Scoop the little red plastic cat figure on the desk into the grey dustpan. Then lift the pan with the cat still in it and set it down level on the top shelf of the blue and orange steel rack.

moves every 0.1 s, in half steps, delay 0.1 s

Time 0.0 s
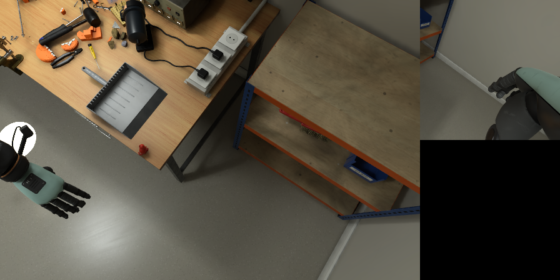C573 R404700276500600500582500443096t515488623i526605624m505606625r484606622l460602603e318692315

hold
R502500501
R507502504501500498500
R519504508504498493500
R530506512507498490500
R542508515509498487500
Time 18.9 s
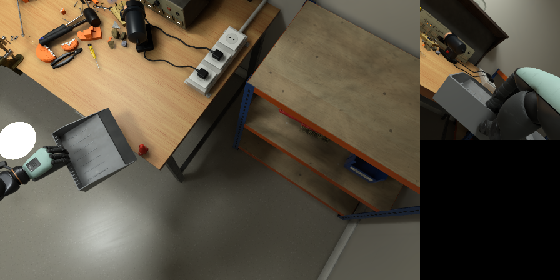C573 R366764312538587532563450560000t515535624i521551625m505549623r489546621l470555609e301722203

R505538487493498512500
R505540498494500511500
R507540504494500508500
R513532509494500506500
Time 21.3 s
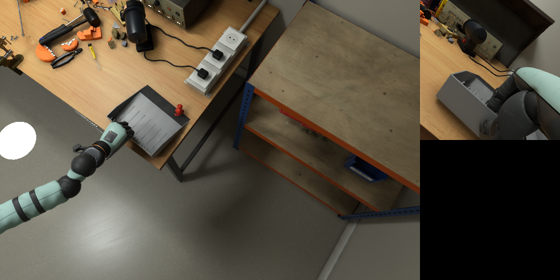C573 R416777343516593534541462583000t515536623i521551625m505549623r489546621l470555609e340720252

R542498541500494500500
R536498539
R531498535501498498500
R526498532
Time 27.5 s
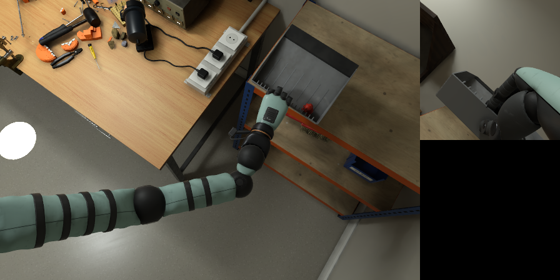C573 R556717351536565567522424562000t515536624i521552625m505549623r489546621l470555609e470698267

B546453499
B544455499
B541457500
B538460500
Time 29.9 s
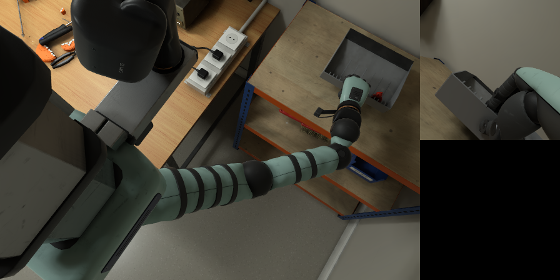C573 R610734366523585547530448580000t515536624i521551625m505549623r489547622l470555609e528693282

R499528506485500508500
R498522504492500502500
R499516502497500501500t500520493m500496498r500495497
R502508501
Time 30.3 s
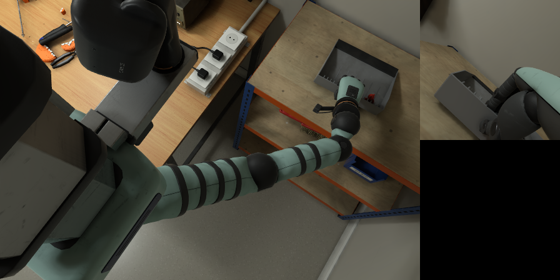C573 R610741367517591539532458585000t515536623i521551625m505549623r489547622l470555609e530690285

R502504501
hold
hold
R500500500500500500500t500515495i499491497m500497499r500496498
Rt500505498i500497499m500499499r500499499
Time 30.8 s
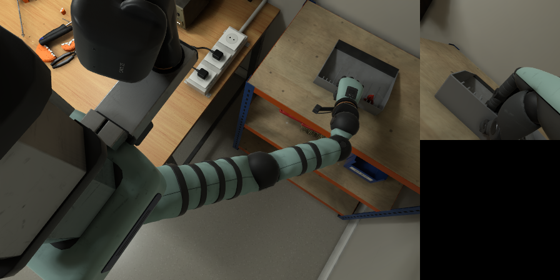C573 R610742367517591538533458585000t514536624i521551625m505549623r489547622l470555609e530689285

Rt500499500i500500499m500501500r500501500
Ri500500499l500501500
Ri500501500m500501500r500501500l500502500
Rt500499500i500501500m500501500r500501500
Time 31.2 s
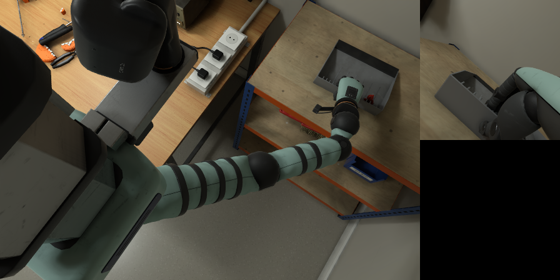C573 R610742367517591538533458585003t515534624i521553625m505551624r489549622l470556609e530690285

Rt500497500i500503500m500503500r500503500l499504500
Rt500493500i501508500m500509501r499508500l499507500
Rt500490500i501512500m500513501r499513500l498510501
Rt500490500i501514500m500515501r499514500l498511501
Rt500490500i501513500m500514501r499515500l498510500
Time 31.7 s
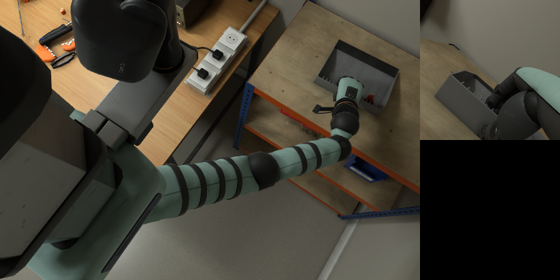C573 R610742367517591538532458585021t515526624i522563625m505562624r488559622l468565609e530690285

Rt500494500r499513500l498507500
Rt500498500
hold
Rr500501500l500501500
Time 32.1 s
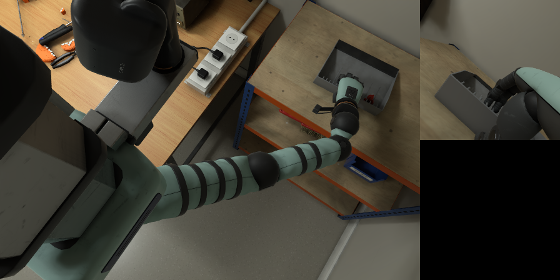C573 R610742367517591538532458585039t515519624i523573625m505573625r487574622l466573610e530690285

R500494500
R500486500
R500474500
R501464498t500498500i500502500m500503500r500502500l500502500
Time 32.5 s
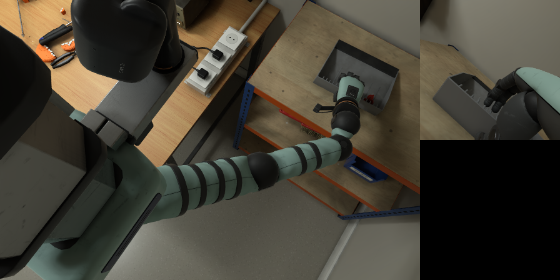C573 R610739367517591538532458585038t515520624i523573625m505573625r487574622l466574610e530690284

R498454495503500499500t500497500i500504500m500504500r500503500l499504500
R492450489505500498500t500498500i500502500m500502500r500502500l500502500
R485452478514502496500t500496500i500504500m500504500r500504500l499504500
R479454466520502493500t500498500i500501500m500501500r500502500l500501500
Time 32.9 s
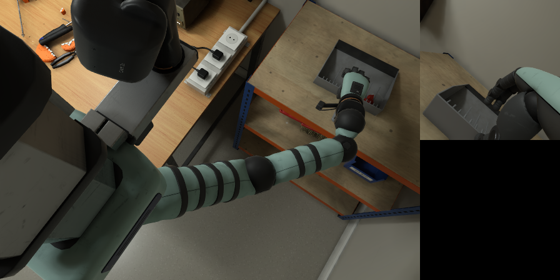C573 R608728365519588543532453582045t515517624i523577625m505577625r487577622l466577610e527695281

R472458455525502491500t500495500i500504500m500504500r500505500l499504500
R467458451531504489500t500499500i500501500m500501500r500501500l500501500
R464460449533504488500t501496500i500504500m500504500r500504500l499504500
R464460449533502488500t501494500i501507500m500507500r499506500l499506500
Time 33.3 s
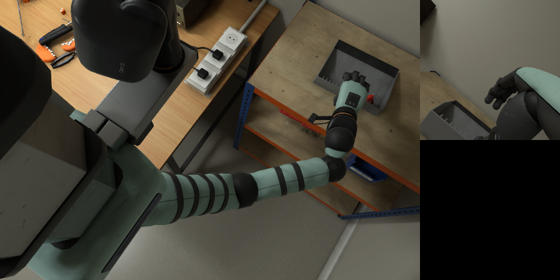C573 R602718355527575560530434569051t515514624i523580625m505580625r486580622l465581610e516708272

R470462454531502489500t500491500i501509500m500509500r499509500l498508500
R475470462525502491500m500507500
R482480474519502494500l499503500
R489488483512500495500t500498500
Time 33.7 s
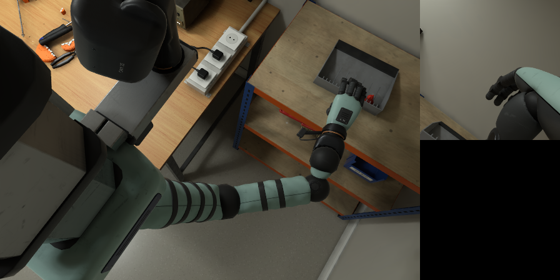C573 R596710347533561572526421555068t515505624i524588625m505589625r485589622l463589609e507714267

R496494491505500498500i500501500
hold
hold
hold
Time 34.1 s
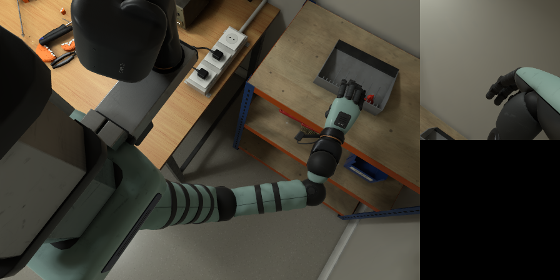C573 R595710346534559573525419554070t515504624i524589625m505589625r485589622l463588610e506715266

hold
hold
hold
hold
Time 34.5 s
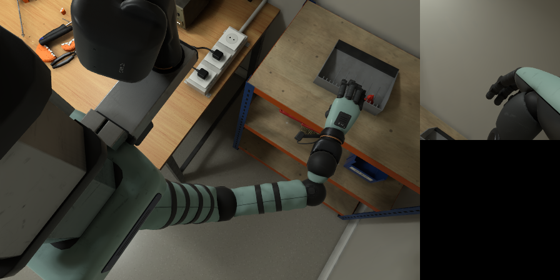C573 R595710346534559573525419554070t515504624i524589625m505589625r485589622l463588610e506715266

hold
hold
hold
hold
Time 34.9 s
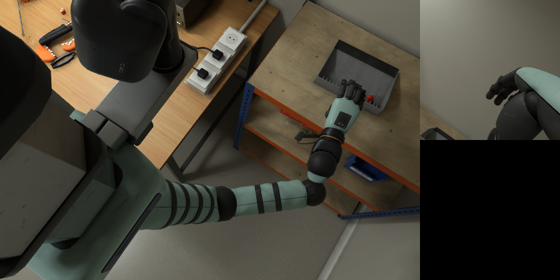C573 R595710346534559573525419554070t515504624i524589625m505589625r485589622l463588610e506715266

done
